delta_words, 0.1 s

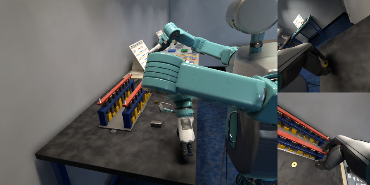R 74 281 1032, 1 100 0, -80 0 59, 28, tips 15 17 124, 15 76 125, 6 44 74. L 132 486 524, 1 100 0, -1 0 100, 17, tips 15 -23 124, 16 -67 125, 6 -44 75. Base. Camera 502, -3 39 92, 100 8 0

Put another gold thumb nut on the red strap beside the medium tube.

R close 1t500500500i500500500m500500500 L right 0 close 7t500495500i500505500m500500500 B500500500
